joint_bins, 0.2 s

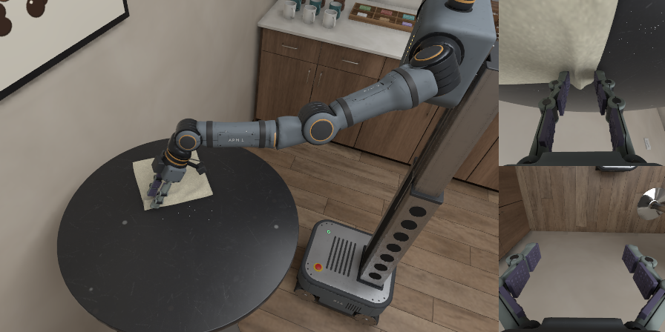R joints 4 143 113 142 -76 14, 402 -337 1417, 0 0 -100, 0 100 0, 106. L joints 54 30 32 7 -62 21, 666 593 1105, 35 35 -87, -70 72 1, 34. Torso joints 942. Camera 223 1088 1908, 22 -65 -73, -93 -38 5

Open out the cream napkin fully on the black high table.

128 128 128 128 128 128 255 122 130 143 131 118 130 82 128
